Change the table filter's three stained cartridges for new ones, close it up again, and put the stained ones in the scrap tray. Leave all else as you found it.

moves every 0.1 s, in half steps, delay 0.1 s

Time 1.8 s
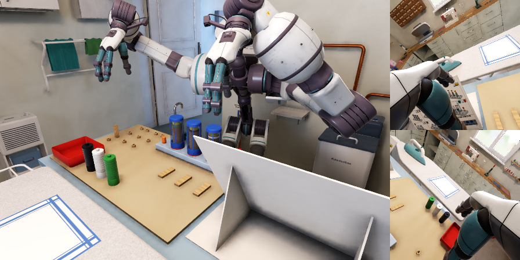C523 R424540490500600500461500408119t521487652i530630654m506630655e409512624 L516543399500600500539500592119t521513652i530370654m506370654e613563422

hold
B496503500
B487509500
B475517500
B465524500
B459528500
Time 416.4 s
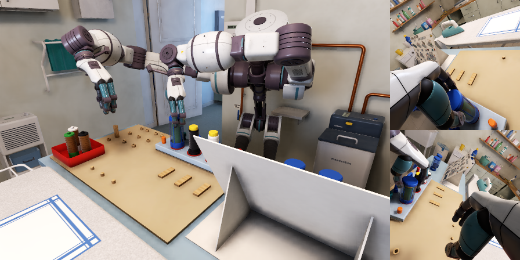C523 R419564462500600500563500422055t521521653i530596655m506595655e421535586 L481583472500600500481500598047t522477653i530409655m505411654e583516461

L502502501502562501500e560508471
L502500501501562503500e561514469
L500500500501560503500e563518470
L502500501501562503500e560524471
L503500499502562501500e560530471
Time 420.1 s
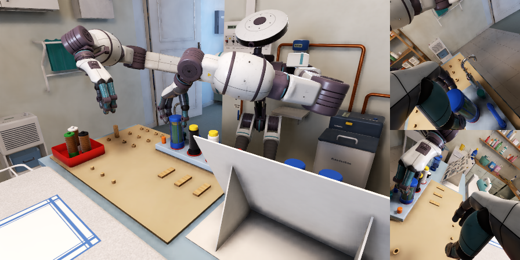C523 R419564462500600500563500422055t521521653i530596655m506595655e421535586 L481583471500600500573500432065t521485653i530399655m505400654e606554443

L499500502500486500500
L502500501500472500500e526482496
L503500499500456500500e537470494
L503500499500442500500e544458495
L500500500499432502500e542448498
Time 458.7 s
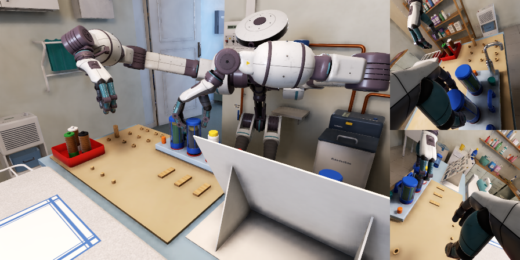C523 R419564462500600500563500422055t521521653i530596655m506595655e421535586 L498582457500600500600500495053t524480653i531405655m505407654e637536442

Lt498503500i499498500
Lt499500500
Lt499499500
L500500500500496500500
L500498500500482500500
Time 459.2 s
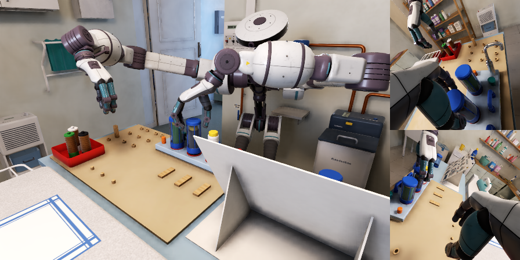C523 R419564462500600500563500422055t521521653i530596655m506595655e421535586 L498582457500600500600500495064t522485653i530400655m505401654e637536442

L500498500500466500500
L499500502500452500500e502454512
L501502503500438500500e492462510
L501500503498428499500e477502499
L499500502498420499500e456512497
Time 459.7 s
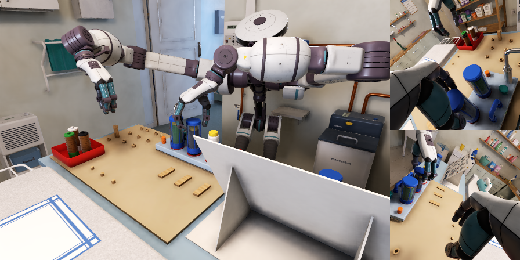C523 R419564462500600500563500422055t521521653i530596655m506595655e421535586 L498582457500600501593500538064t522484653i530400655m505401654e637529444

L498504499498414499500e441486506
L496498500498412499500e428458515
L499500502498412499500e420456520
L499496502496410498500e412448528
L499502502497410497500e405450534
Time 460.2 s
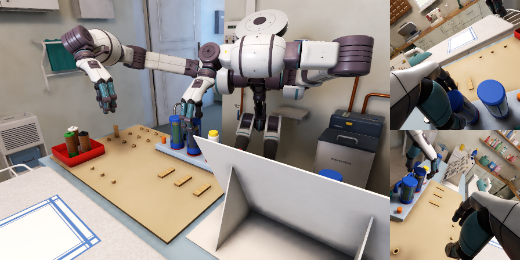C523 R419564462500600500563500422055t521521653i530596655m506595655e421535586 L498582457498600501536499593064t522484653i530400655m505401654e622525445

L498498499499410497500e405462534
L498500499500410496500e408464537
L499500502500412496500e410458544
L498500504500412496500e416456549
L499498502500410496500e423454554
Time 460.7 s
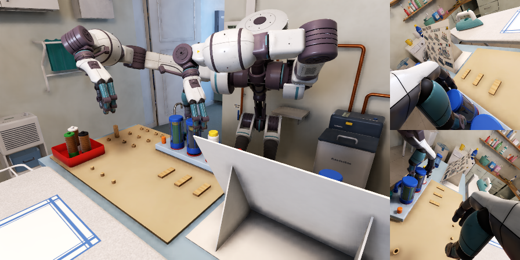C523 R419564462500600500563500422055t521521653i530596655m506595655e421535586 L498582457498600501454499589064t522484653i530400655m505401654e598514455

L500498500500410496500e432490537
L500496500499416497500e445506522
L500500500501438498500e461498520
L500498500501462498500e475490518
L501500503501482498500e488498508
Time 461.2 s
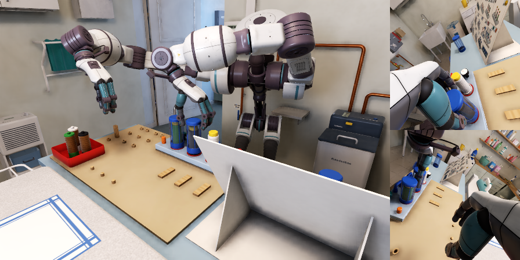C523 R419565462500600500563500422055t521521653i530596655m506595655e421535586 L498582457499600499407500537064t522484653i530400655m505400654e583509464

Le496498505
hold
Lt500498500i500502500m500502500
Lt500495500i500505500m500505500
Li500505500
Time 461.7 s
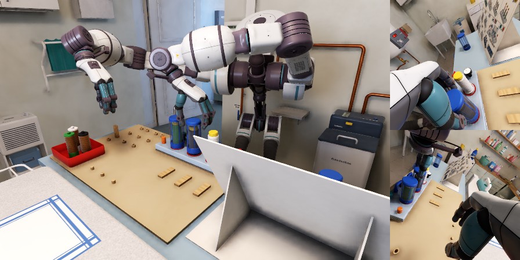C523 R419564462500600500563500422055t521521653i530596655m506595655e421536586 L498581457500600499406500533062t522484653i530401655m505402654e582509465

Lt500495500i500505500m500505500
Lt500496500i500506500m500505500
Lt500496500i500501500m500505500
Lt500501500i500501500m501500500
Lt500489498i500508498m500502499
Lt501479496i500515497m500506498
Lt502472494i500519496m500509498
Li500519496
L500500500500508500500t503472494i500521496m501510498
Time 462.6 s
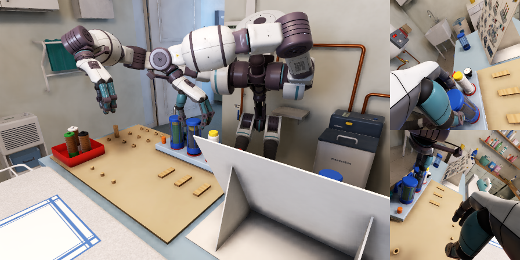C523 R419564462500600500563500422055t521521653i530596655m506595655e421536586 L498582458500600499406500533048t521476653i530407654m505409654e582509465

L501500498500516500500
L499500497500524500500e510474508
L499502497500534500500e511460515
L500502500500542500500e520466509
L501502498500550500500e529480497
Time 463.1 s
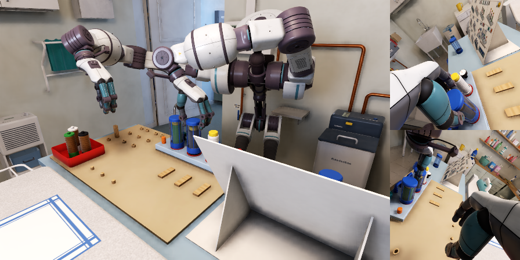C523 R419564462500600500563499422055t521521653i530596655m506595655e421535586 L498582458500600500413500549047t521476653i531408655m506409654e584504466

L499502497500556500500e539494486
L499502497500558500500e544504477
L499502497499560502500e549502477
L499502497499560502500e552498479
L499502497502560501500e554498479
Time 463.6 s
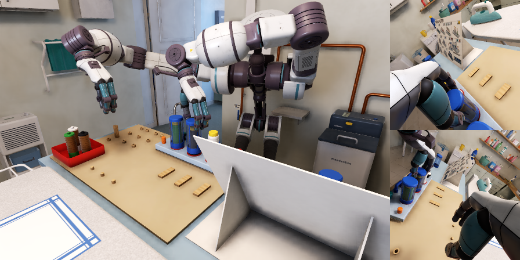C523 R419564462500600500563500422055t521521653i530596655m506595655e421535586 L498582458500600500450501586047t520476653i531408655m506410654e594502463

L499504497502560501500e558516470
L499502497499560502500t505471493i499519496e563548455
L497502497501560503500e563558453
L497502497502560501500
L499502497501560503500
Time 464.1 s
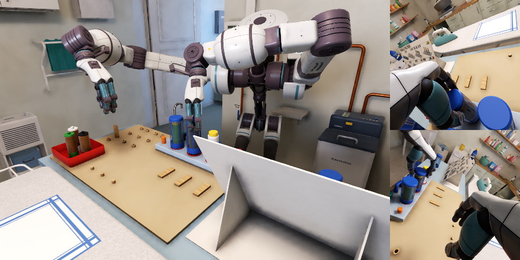C523 R419564462500600500563500422055t521521653i530596655m506595655e421535586 L498582458501600500505500600047t521477653i530409655m506410654e609509454

L499502497501560503500
L499502497502560501500e562526481
L498502499502560501500e559526484
L498502499501560503500e557534483
L498500499501560503500e553538483
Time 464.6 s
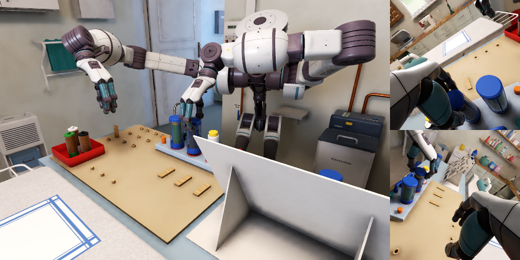C523 R419564462500600500563500422055t521521653i530596655m506595655e421535586 L498582457501600499558500581047t522477653i530409655m506411654e625516448

L498500499502560501500e544540484
L498500499504560502500e537542485
L498502499504560502500e531542487
L498502499502556501500
L498502499502550501500
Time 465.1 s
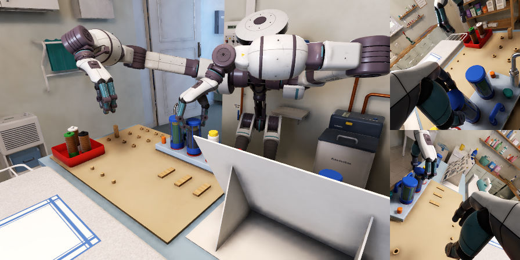C523 R419564462500600500563500422055t521521653i530596655m506595655e421535586 L498582457500600499593500536047t523477653i530409655m506411654e636526444

L497502501502544501500
L497502501502536501500
L497502501503526499500e495518496
L499502502503518499500
hold
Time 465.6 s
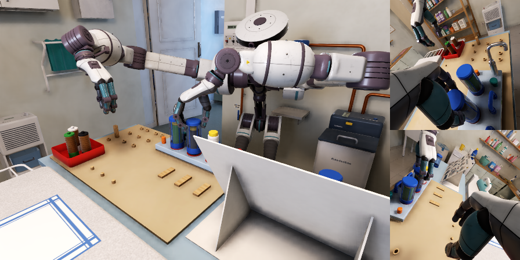C523 R419564462500600500563500422055t521521653i530596655m506595655e421536586 L498582457500600500600500499047t523477653i531409655m506411654e637535442

hold
L499502502500500500500t502472494i499518496m500507498
Lt501487498i499509499m500503499
Lt500501500i501500500m501500500
Li500499500m500499500
Lm500499500
Lt501500500i500499500m500499500
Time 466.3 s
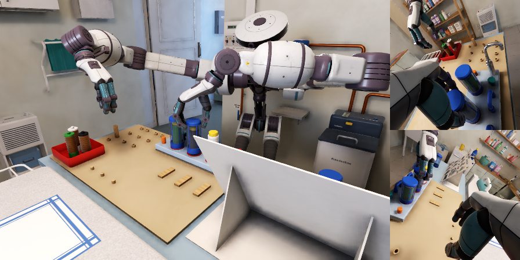C523 R419564462500600500563500422055t521521653i530596655m506595655e421536586 L498582457500600500600500495051t523480653i531407655m506410654e637536442

L500502500t500501500i500499500m500498500
Lt500504500i500495500m500494500
Lt499507500i500493500m500490500
Lt499505500i499495500m500493500
Lt499501500
hold
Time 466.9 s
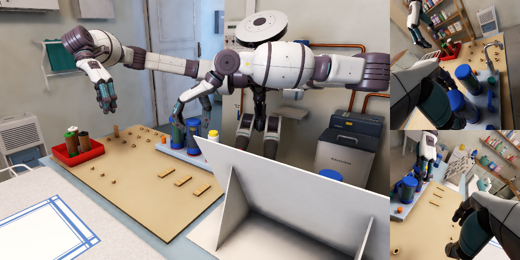C523 R419564462500600500563500422055t521521653i530596655m506595655e421536586 L498582457500600500600500495065t522485653i530400655m505400655e637537442

hold
L500500500500492500500
L500500500500478500500
L500498500500462500500
L500498500500448500500
L499500502500434500500e486470507
